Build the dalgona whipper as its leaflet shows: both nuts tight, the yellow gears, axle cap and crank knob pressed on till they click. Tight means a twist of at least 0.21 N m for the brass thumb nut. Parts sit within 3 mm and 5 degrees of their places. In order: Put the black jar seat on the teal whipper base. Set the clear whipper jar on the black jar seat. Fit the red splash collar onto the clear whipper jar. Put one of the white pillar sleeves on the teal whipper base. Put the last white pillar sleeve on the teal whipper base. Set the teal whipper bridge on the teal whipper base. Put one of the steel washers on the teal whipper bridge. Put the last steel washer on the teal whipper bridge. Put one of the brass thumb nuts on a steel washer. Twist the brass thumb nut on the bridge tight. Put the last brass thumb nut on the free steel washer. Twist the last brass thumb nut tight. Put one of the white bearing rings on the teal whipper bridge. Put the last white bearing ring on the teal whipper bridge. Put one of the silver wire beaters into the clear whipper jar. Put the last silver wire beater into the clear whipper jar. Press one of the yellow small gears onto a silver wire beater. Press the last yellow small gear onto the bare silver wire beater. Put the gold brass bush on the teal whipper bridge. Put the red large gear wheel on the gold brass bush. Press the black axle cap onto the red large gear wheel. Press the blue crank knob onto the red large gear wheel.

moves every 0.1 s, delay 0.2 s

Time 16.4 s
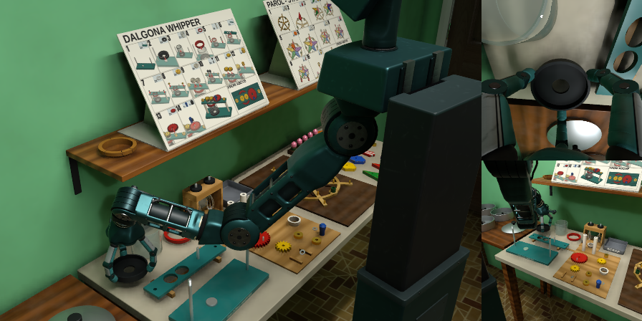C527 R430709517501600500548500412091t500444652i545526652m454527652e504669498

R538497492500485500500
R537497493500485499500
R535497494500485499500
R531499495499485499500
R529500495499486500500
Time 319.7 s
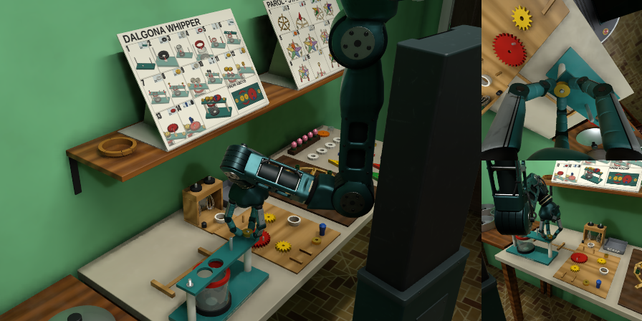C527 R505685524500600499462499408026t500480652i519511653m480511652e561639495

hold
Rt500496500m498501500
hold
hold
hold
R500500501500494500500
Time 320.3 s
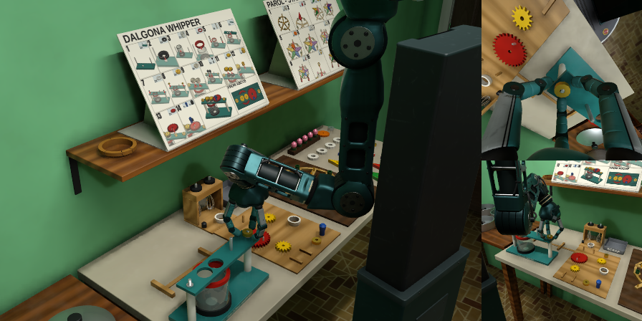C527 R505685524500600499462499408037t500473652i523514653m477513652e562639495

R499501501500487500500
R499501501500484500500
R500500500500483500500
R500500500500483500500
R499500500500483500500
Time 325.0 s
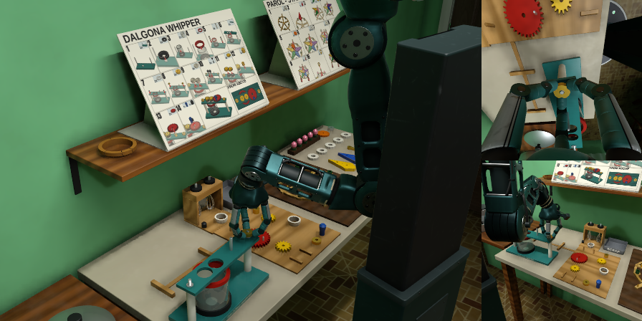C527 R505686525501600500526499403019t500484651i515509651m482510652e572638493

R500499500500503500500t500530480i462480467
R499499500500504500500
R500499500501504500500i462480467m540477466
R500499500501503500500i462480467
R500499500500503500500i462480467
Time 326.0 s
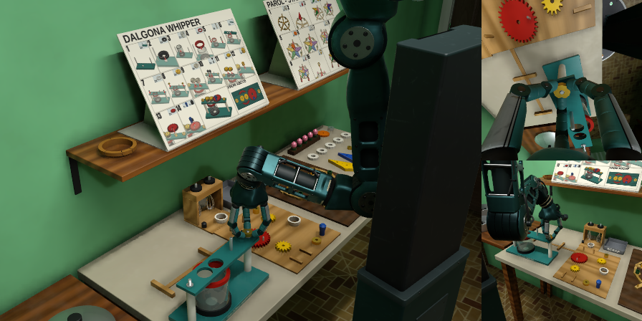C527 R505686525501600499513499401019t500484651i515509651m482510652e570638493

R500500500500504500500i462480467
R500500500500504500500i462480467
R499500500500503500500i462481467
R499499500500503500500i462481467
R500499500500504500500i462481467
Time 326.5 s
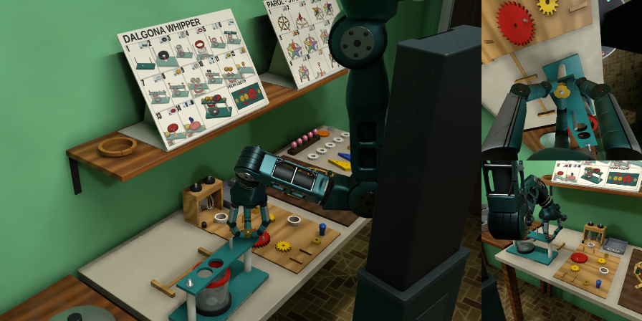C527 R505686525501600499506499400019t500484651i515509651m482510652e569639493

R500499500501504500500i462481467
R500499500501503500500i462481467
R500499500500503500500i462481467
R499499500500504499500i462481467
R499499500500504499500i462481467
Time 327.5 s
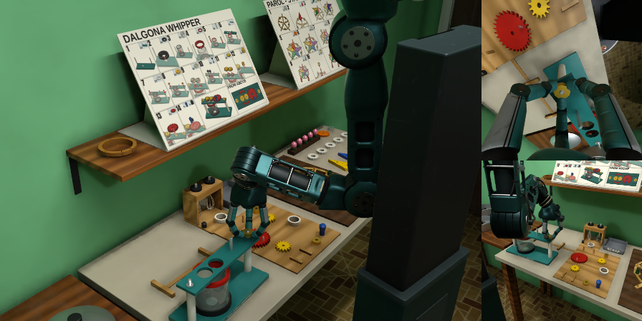C527 R505686524501600499494499400019t500484651i515509651m482510652e567639494

R500499501500503500500t499529481i461481467
R499499501500503500500t499529481i461482467
R499500500501504500500t499529481i461482467
R499500500501504500500t499529481i461482467
R499500501500503500500t499529481i461482468
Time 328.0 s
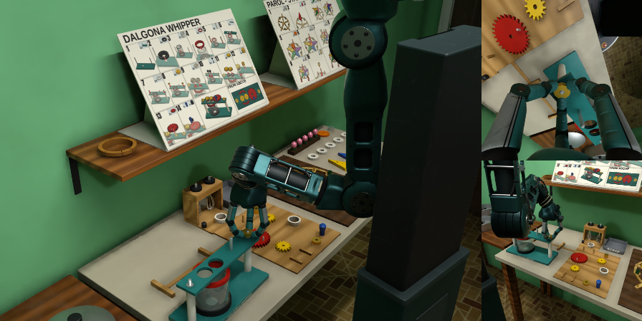C527 R505686524501600499487499401019t500484651i515509651m482510652e566639494

R499500501500503500500t499529481i461482468
R499500501500504499500t499529481i461482467
R499500501500504499500t499529481i461482467
R500499501500504500500t499529481i461482467
R500499501500503500500t499529481i461482467
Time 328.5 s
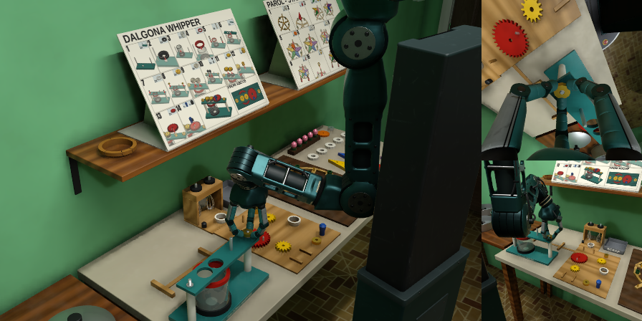C527 R505686524501600499480499402019t500484651i515509651m482510652e565639495

R499499501500503500500t499529481i461482467m540477464
R499499501500504500500t499529481i461482467
R500499501500504500500t499529481i461482467
R499499500500504500500t499529481i461482467
R499499500501503500500t499529481i461482467
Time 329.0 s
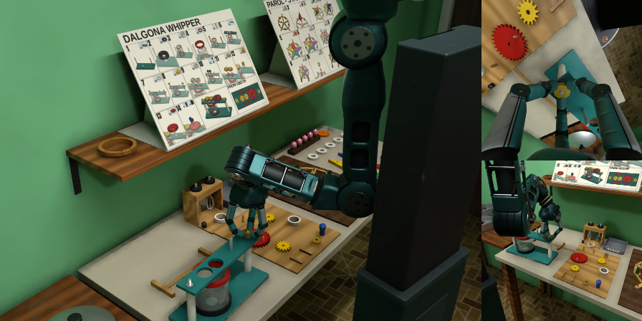C527 R505686524501600499474499404019t500484651i515509651m482510652e564639495

R499499500501503500500t499529481i461482467
R499499500500504500500t499529481i461482467
R499499501500504500500t499529482i461482468
R499499501500503500500t499529482i461482468
R499499501500503500500t499528482i461482468
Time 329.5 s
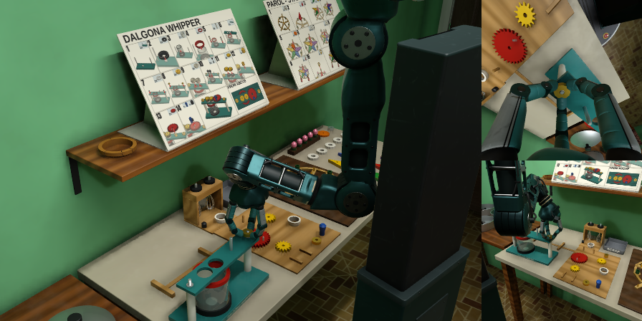C527 R505686524500600499467499405019t500484651i515509651m482510652e563639495

R500499501500503500500t499529482i461482468
Rt499529482i461483468
R499499501500501499500t499528482i461483468
Rt499528482i461483468
Rt499528482i461483468
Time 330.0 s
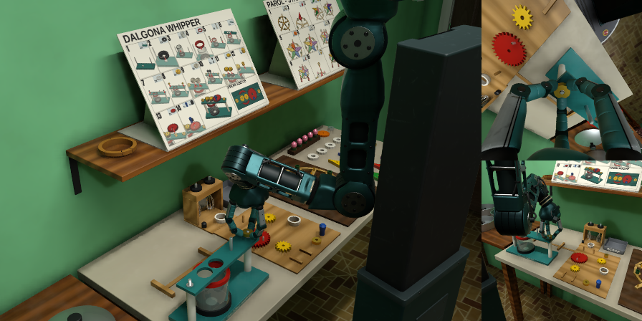C527 R505686524500600499463499407019t500484651i515509651m482510652e562639495

Rt499522487i469485478m533481475
Rt500508496i488495494m513493494
Rt500499500i500500501m500500501
Rt500499500i501500500m499500500
Rt500499500i501500500m499501500
Rt500498500i501500499m499501499
Rt500494500i504502499m496502499
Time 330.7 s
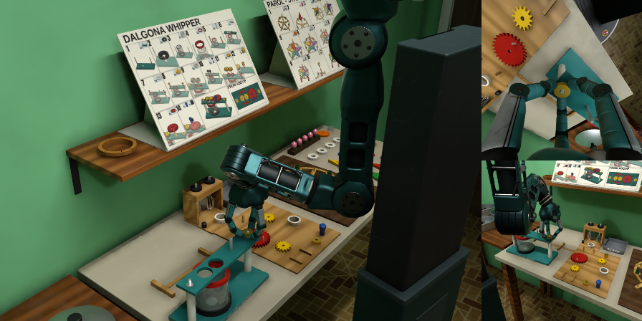C527 R505685524501600499463499407025t500482651i518510653m480511653e561639495

Rt500493500i505503499
Rt500495501i505503500
Rt500497501i503502501m499500501
R501500500500499500500i501500501
R499500500500492500500
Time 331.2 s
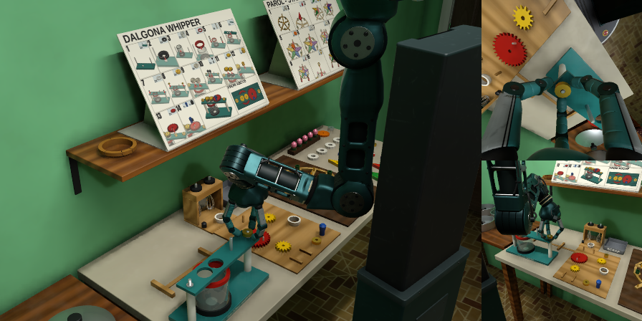C527 R505686524501600499463499407037t500474652i523513652m477514652e561640495

R498499500500484500500
R498499500500476500500
R500500500500470501500
R500500500500467501500
R500500500500467500500
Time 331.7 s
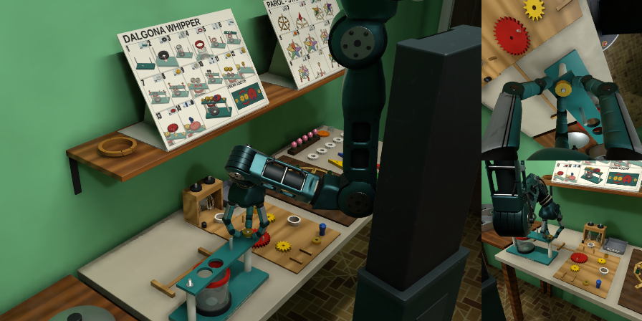C527 R504685525501600499497499400037t500474652i523513653m477513653e567639494

R500500500500467500500
R500500500500467501500
R500500500500467501500
R501500500500470501500
R501499501500481501500
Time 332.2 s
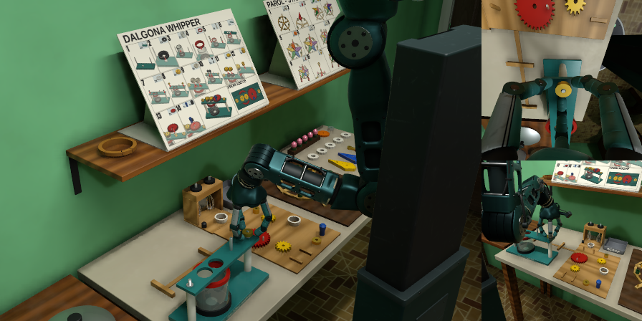C527 R504685525501600500556499417037t500474652i523513653m477513653e575637490

R500499501
R500500500500499500500
Rt500503500i497498500m503498500
Rt500505500i495497500m505497500
Rt500505500
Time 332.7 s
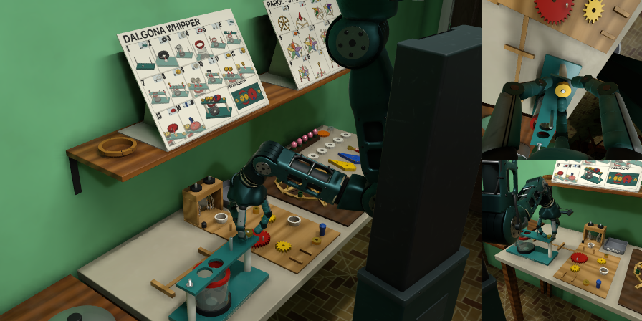C527 R504685525501600500569499428036t500474652i523513653m477513653e577637488

Rt500505500i495497500m505497500
Rt500505500i495497500m501500500
Rt500505500i498499499
Rt500505500i500500499
Rt500504498i492496496m509495496
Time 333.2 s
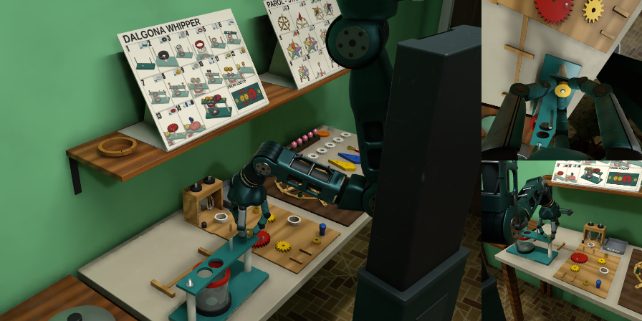C527 R504685525501600500569500428024t500482653i518510653m480511653e577637488

Rt500508495i485492493m515491493
Rt500512493i480489490m520489490
R500500500500501500500i482490490
R501500500500508500500
R501500500500515500500i482490491m518490491
R501500500500518500500i482490491
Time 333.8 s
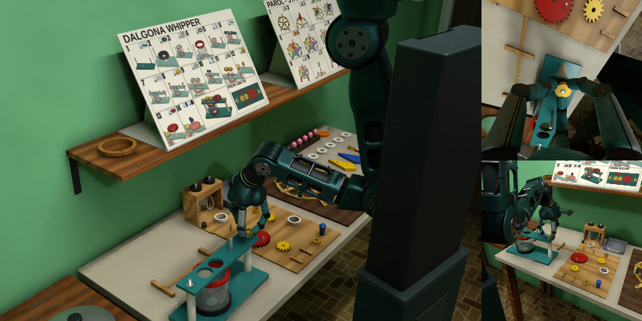C527 R504685525501600500567499426021t500483652i517510652m482510653e577637489

R501500500500519500500
R501500500500519499500
R501500500500519499500
R501500500500519500500
R501500500500519500500
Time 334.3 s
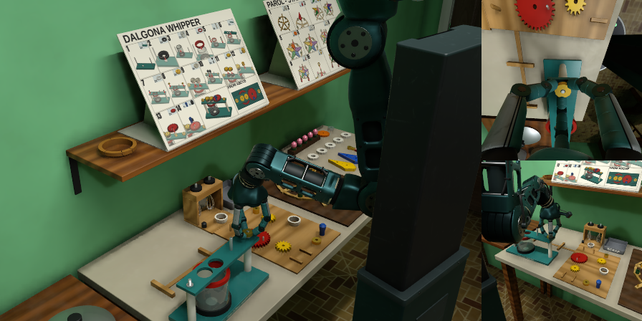C527 R504685525501600499539499408021t500483652i516509652m482510653e573638492

R500500500500519500500
R500500500500519499500
R500500500500519499500
R500500500500518500500
R500500500500518500500
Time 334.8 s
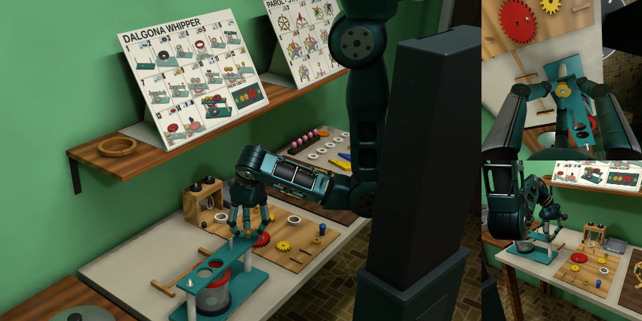C527 R505685525501600499503499400021t500483652i516510653m482510653e568639494

R500500500500519500500
R500500500500519500500
R500500499500518499500
R499500499500511499500
Ri482491490m518491490
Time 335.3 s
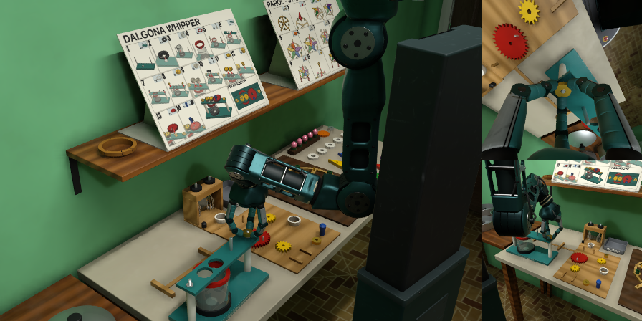C527 R505685525500600499469499405021t500483652i517510653m482510653e562639495

Ri482491490m518491490
Ri482491490m518491490
Rt500508496i486493493m514493493
Rt500503499i495498498m505498498
R500500500t500499500i501500500m499500500
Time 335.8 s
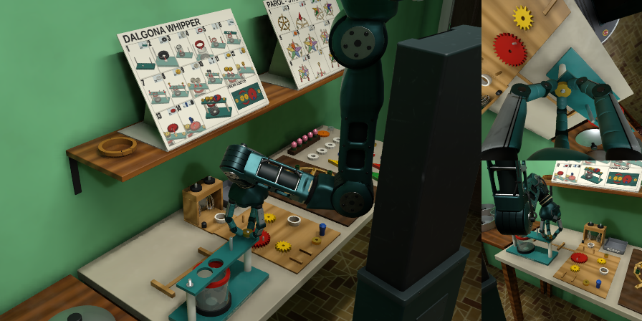C527 R505685525501600499463499407023t500482652i518510653m482511653e561640495

Rt500499500m499501500
Rt500498500i501501500m499501500
Rt500498500i502501500m498501500
Rt500494500i505503500m495503500
R500500500t500494500
Rt500495500m498501499
Ri501501499
R500500500500499500500
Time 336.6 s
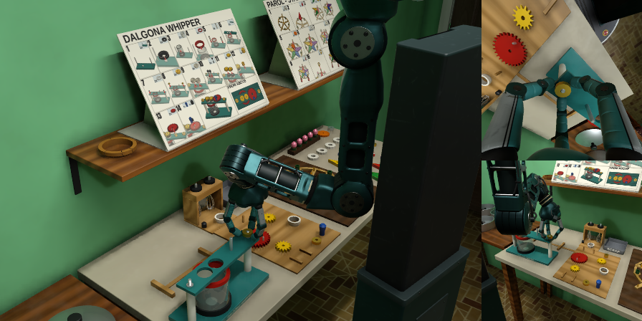C527 R505685525501600499463499407036t500475652i523513653m477514653e561640495

R499500500500492500500t500499500
R498500501500484500500
R499500501500476500500
R500500500500470501500
R500500499500467501500
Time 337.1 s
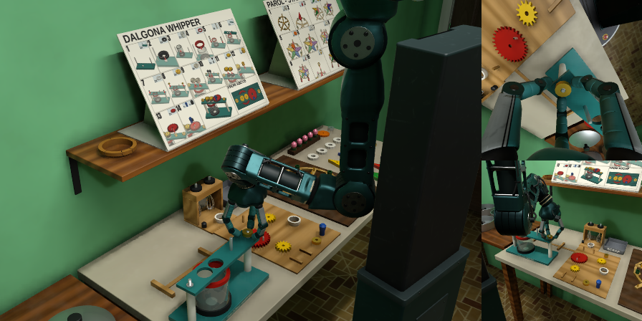C527 R504685525501600499479499402037t500473652i523513652m477513652e564639495

R500500499500467500500
R500500500500467500500
R500500500500467501500
R501500500500467501500
R501500501500470501500
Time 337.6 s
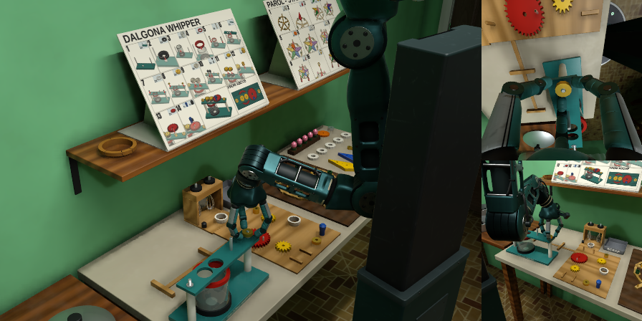C527 R504686525502600499540499408037t500473652i523513652m477513652e574638491

R500500501501481501500
hold
hold
Rt500502500i498499500m501499500
Rt500504500i496498500m503498500
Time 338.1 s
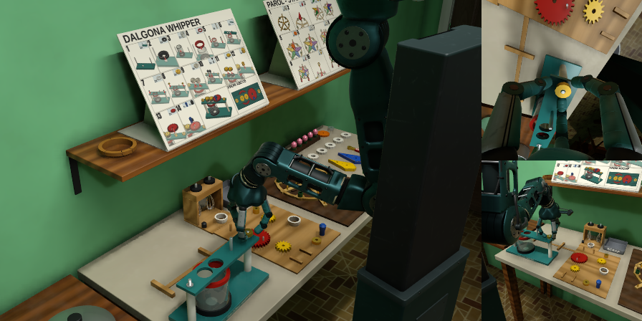C527 R504685525501600501569500428037t500473652i523513652m477513652e577637488

Rt500504500
Rt500504500i496498500m503498500
Rt500504500i496498500m501500500
Rt500504500i496498500m499500500
Rt500504500i501500500
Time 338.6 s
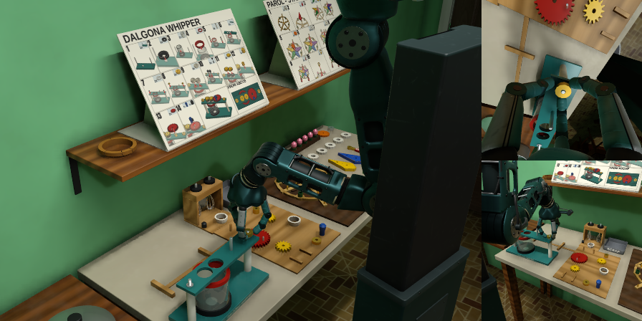C527 R504686525501600501569500428029t500478652i519511652m479512652e577637488

Rt500504500
Rt500504500
Rt500504500
Rt500502499i495497499m504498499
Rt500507496i489494495m510494496
Rt500511494i484491492m516491493
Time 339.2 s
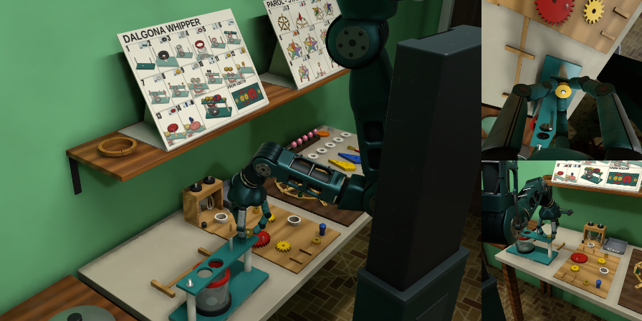C527 R504686525501600501569500428024t500484652i518511652m479512652e577637488

Rt500512494i485491492m515491492
R501500500500501500500t500511494
R501500499499508500500
R501500499499515499500t500510495
R501500499500518499500m514491493
R501499498500519500500
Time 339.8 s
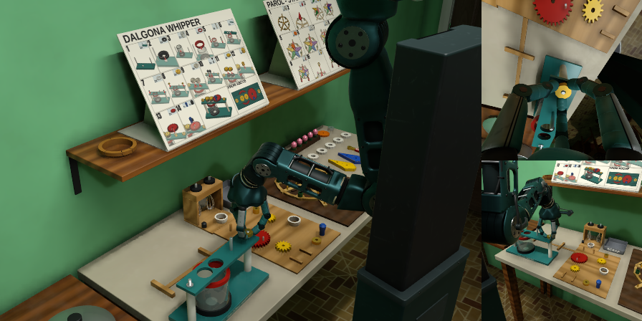C527 R504686525501600500563499422021t500485651i517510652m481511652e576637489

R501499498500520500500
R501499498500520500500
R501499498500519500500
R501499498500519500500
R500499498500519500500i487491493m514490493
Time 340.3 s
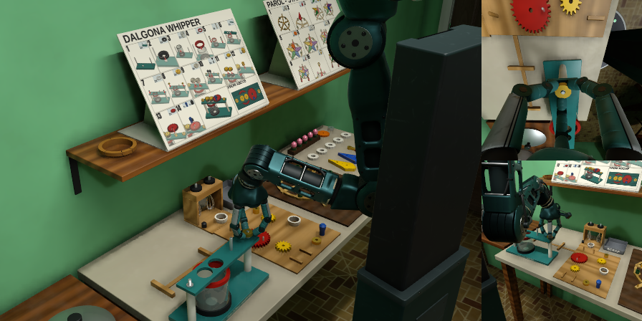C527 R504686525501600500532500405021t500485652i517510652m481511652e573638492

R500499498500519499500i487491493m514490493
R500499498500519499500i487491493m514490493
R500499499500519500500i487491493m514490493
R500499499499520500500i487491493m514490493
R500499498499520500500i487491493m514490493
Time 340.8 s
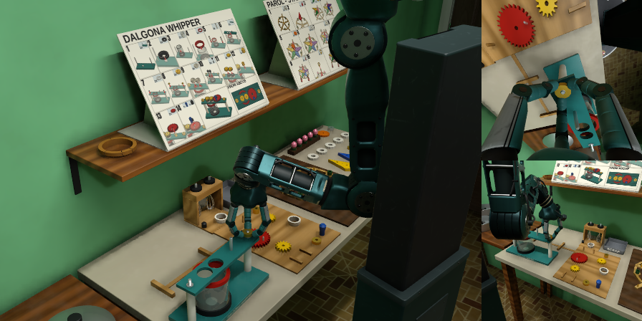C527 R505686525501600500497500400021t500485652i516510652m480511652e567639494

R500499498500519500500i487491493m514489493
R500499499500518500500i487491493m514489493
R499499499500511500500i488491493m514489492
Ri488491493m514489492
Ri488491493m514489492
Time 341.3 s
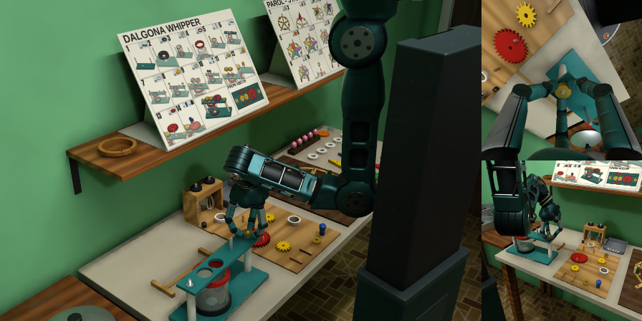C527 R505686525500600499464499407021t500485652i516509652m480511652e562639495

Ri488491493m513489492
Rt500508497i491493495m510491495
Rt500503499i497498499m504497499
Rt500499500i501500500m499500500
Rm499501500
Rt500498499i501501499m499501499
Ri502501500m498501500
Rt500493500i505503500m495503500
R500500500t500491500m496502500
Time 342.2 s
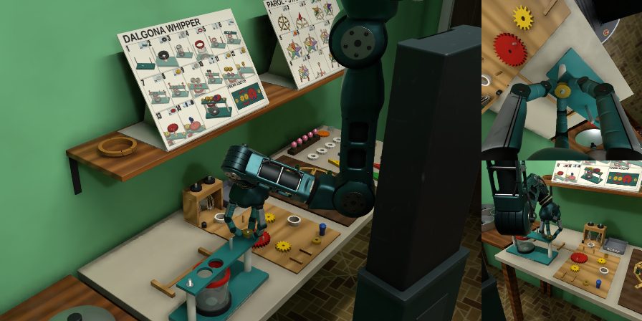C527 R505686524500600499463499407026t500482652i518511652m479512652e562639495

Rm499501500
Rt500497500m501499500
R500500500500499500500
R498500500500492499500t500500501
R497499500500484500500
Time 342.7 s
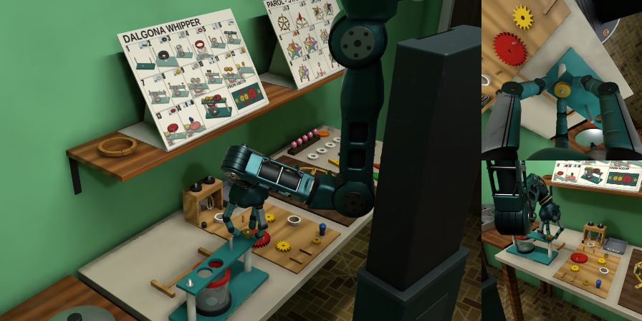C527 R505686524500600499463499407038t500473652i523513652m476514652e562639495

R498499501500476500500
R500499501500470500500
R501500500500467500500
R501500500500467500500
R500500500500467501500
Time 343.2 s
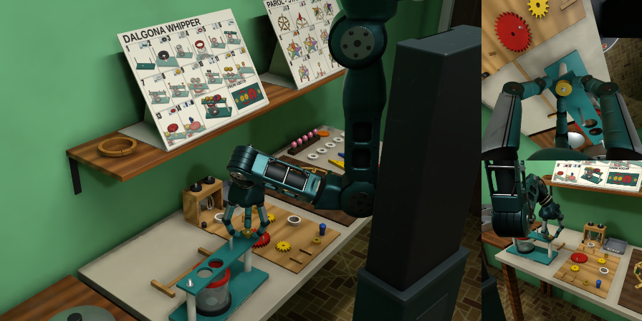C527 R504685525501600499503499400037t500473653i523513652m476514652e569639494

R500500500500467501500
R500500500500467501500
R500500501500469500500
R500500501500481500500
hold
